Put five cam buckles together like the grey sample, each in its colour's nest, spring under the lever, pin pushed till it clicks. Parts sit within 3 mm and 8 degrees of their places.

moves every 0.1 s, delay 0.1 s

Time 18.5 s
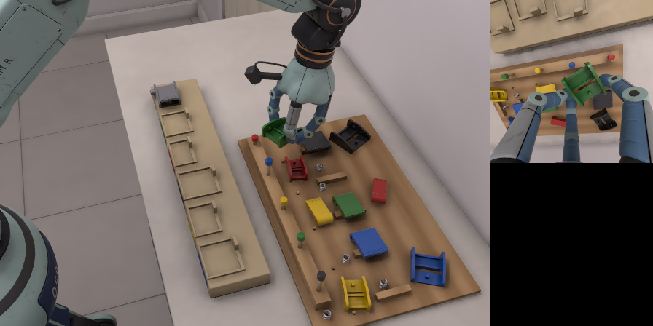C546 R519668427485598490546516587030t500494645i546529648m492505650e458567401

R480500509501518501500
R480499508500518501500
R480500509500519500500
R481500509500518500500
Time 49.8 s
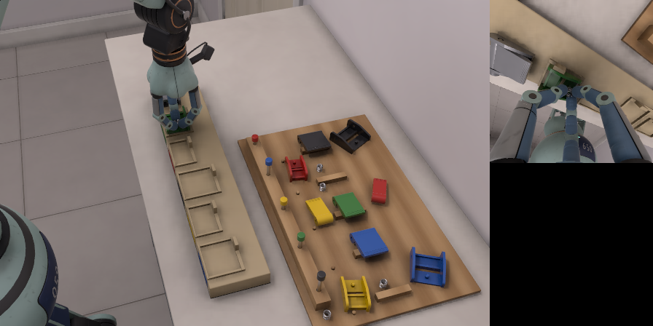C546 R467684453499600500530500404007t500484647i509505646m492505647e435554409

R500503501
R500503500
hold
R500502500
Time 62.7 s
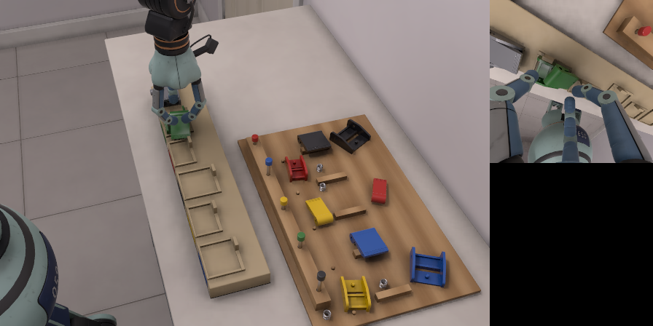C546 R469678448500600493528493404042t500437648i510504645m488504645e432552406

hold
R500501500
hold
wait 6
Rt500511500i507504500m493504500
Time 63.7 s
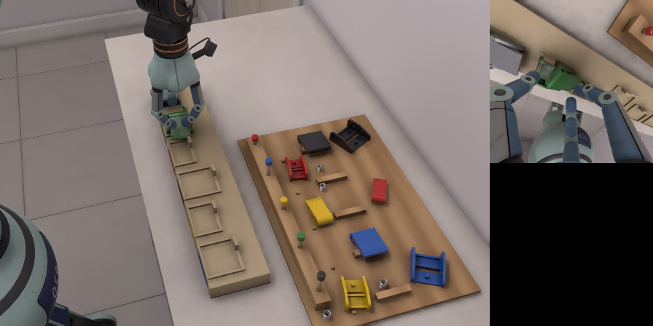C546 R469679448500600493528494404043t500439647i512507647m488507647e433552406

Rt500518500i506504499m494504499
Ri506504499m494504499
Ri507504500m493505500
Ri509505501m491505501
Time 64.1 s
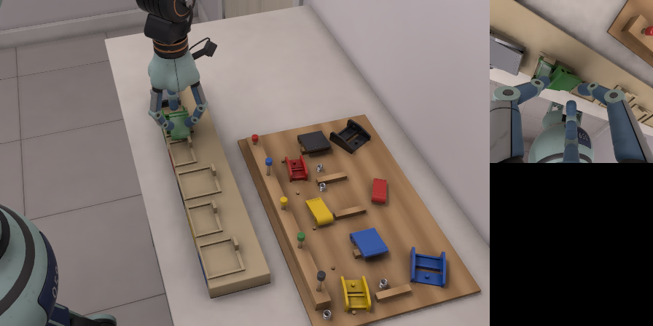C546 R469679448500600493528494404043t500456647i519511646m481511646e433552406

Ri509505501m491505501
Ri509505500m491505500
hold
hold
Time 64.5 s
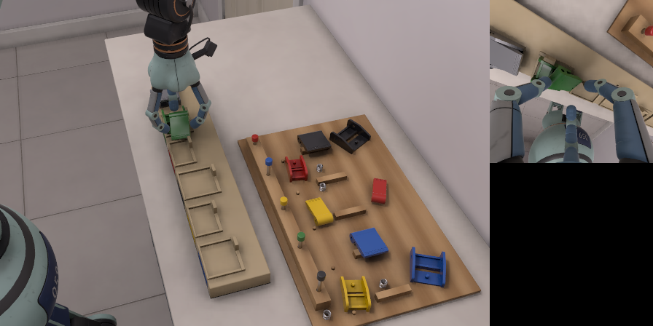C546 R469679448500600493528494404059t500456647i529517647m470517646e433552406

hold
hold
R500500501502500500500
R500500502504500501500
R500499504507500502500
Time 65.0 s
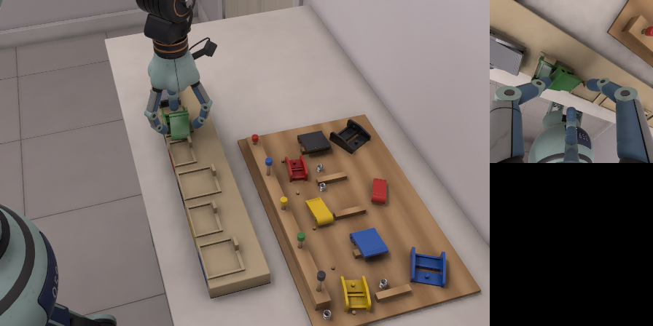C546 R468679449499600495528496404061t500456647i531518646m469518646e433552406

R499499506510500502500
R499498507513500503500
R499498508515500503500
R500499508515500503500
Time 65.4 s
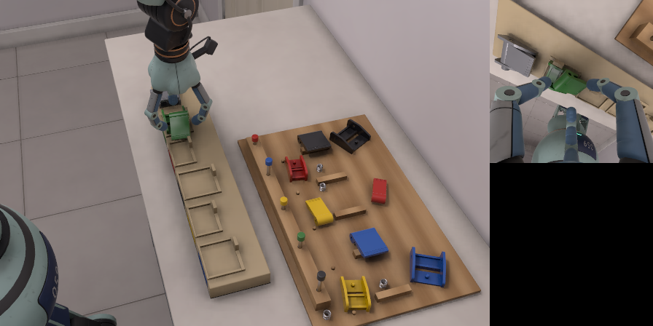C546 R468678452495599511528512405061t500456647i531518646m469518646e432550402

R500499508514499503500
R499500506512499503500
R499502505509500502500
R499505504505500501500
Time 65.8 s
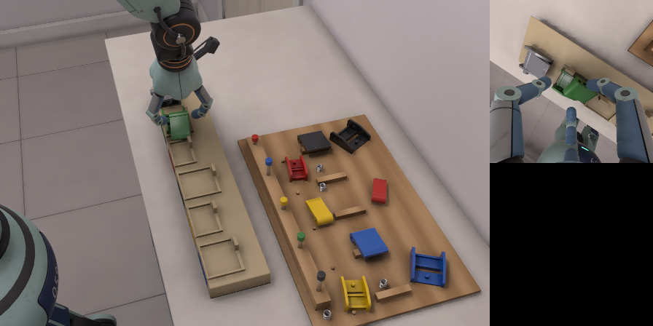C546 R467678456491595531527532409061t500456647i531518646m469518646e434550400

R499506502
R499505501501500500500
R499503501
hold
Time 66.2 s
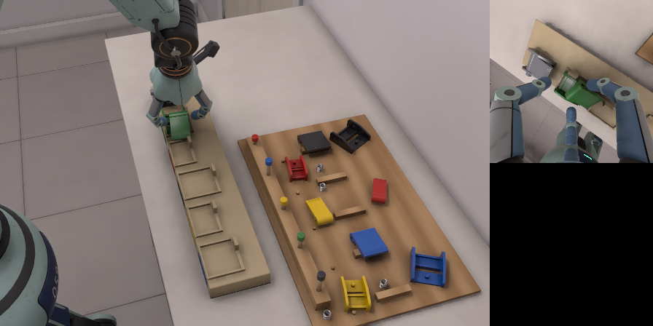C546 R467680457491594533527534410061t500456647i531518646m469518646e435551401

hold
R497500501
R495500502
R496500502
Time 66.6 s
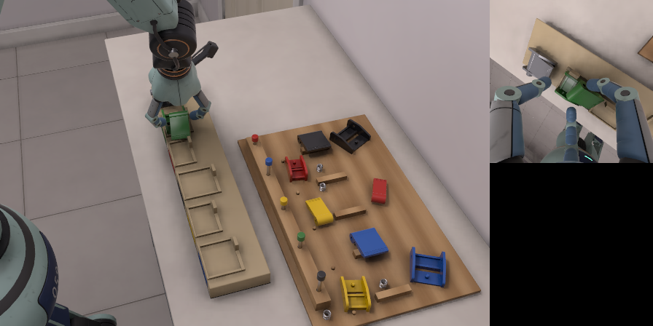C546 R466680457491594533527534410061t500456647i531518646m469518646e435551401

R497500502
R497500502
R497500501
R498501501
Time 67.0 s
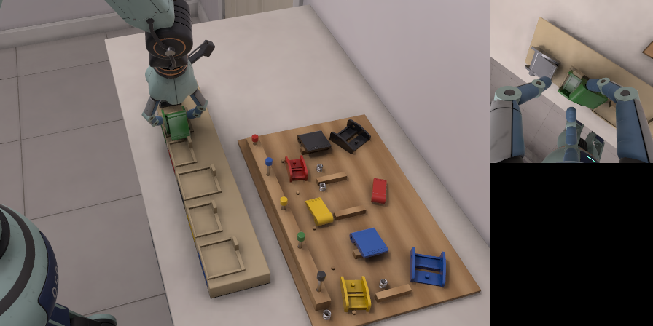C546 R465680458491594533527534410061t500456647i531518646m469518646e434551401

R498501501
R498501501
hold
hold
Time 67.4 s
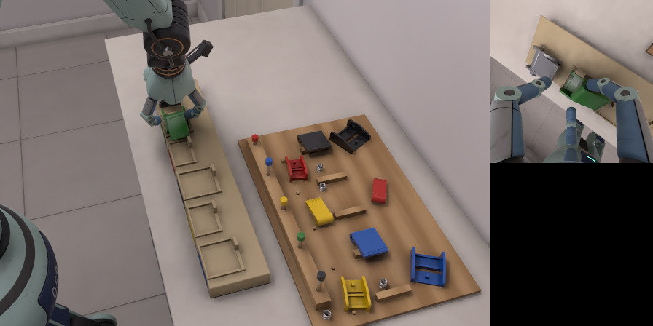C546 R464681458491594533527534410061t500456647i531518646m469518646e434551401

hold
R501500500
R502499499
R504497497
R505495494
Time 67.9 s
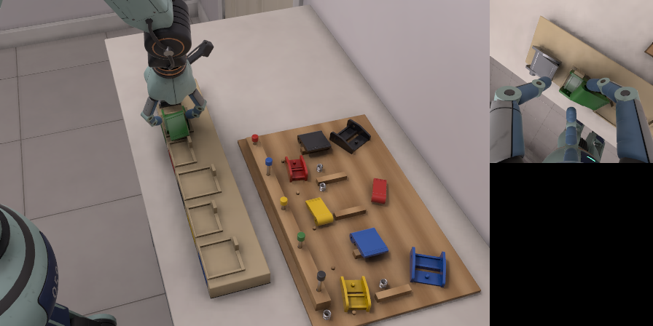C546 R465680458491594533527534410061t500456647i531518646m469518646e434551401

R502495491
R497495489
R493496490
R490498492
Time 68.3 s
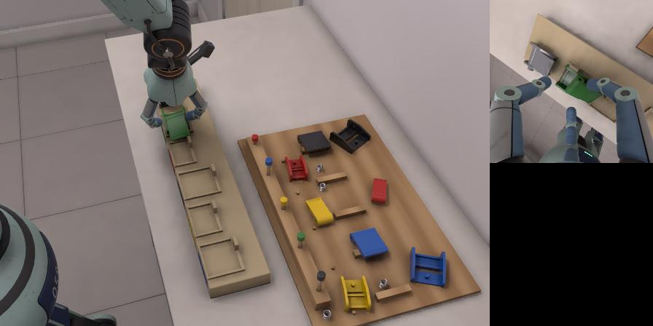C546 R464678453491594533527535410061t500456647i531518646m469518646e432549398

R490501495
R493502498
R496503499
R498502500
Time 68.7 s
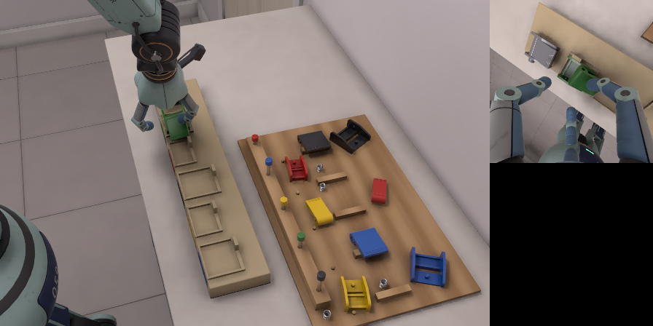C546 R461678452491594533527534410061t500456647i531518646m469518646e431548397

hold
hold
R500501502
R500502503
R501502503
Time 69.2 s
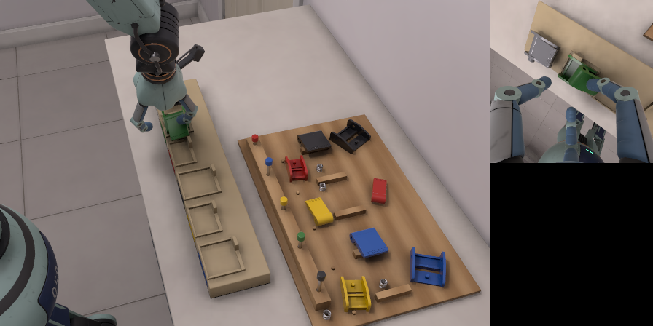C546 R461679453491594533527534410061t500456647i531518646m469518646e431548398

R501502501
R502502500i501500501
R502503500i502500501
R503503500i503500502
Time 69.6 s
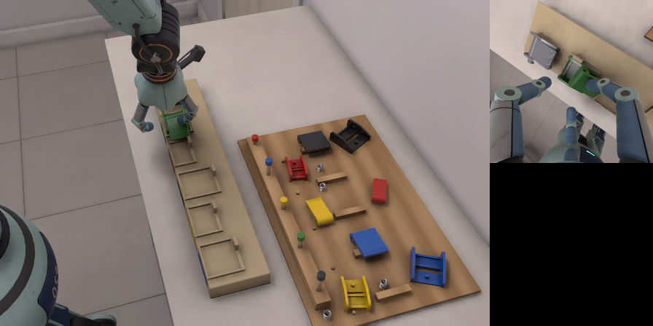C546 R461680453491594533527534410061t500456647i530518646m469518646e432549398

R502503500i504500502
R502503500i505502502
Ri506503502
Ri507505502
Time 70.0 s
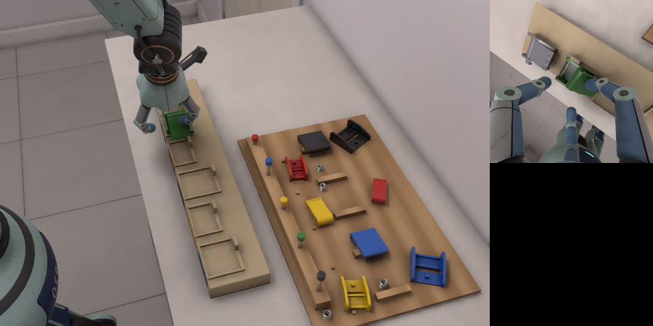C546 R462680452491594533527534410060t500456647i530516646m469518646e432549398

Ri508506502
Ri508506502
R499502501i507505501
Ri505502500
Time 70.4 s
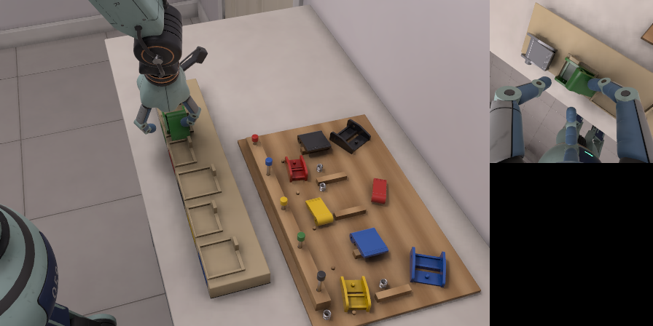C546 R462680452492594533527534410063t500456647i533520647m469518646e432549398

R499501501i502499500
R499501500i498495499
R499501500i495491499
Ri491489498
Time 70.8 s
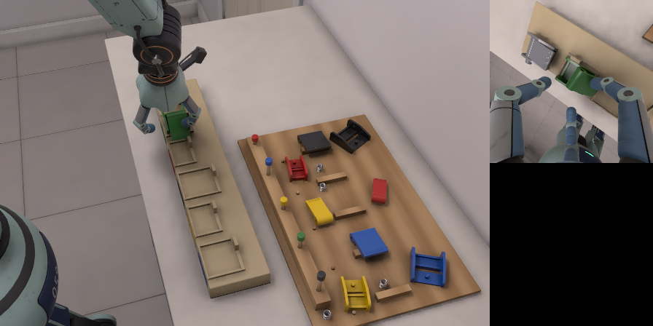C546 R462680452491594533527534410064t500456647i535520647m469518646e432549398

R499501501i490490498
Ri495498499
Ri502505501
Ri505507501
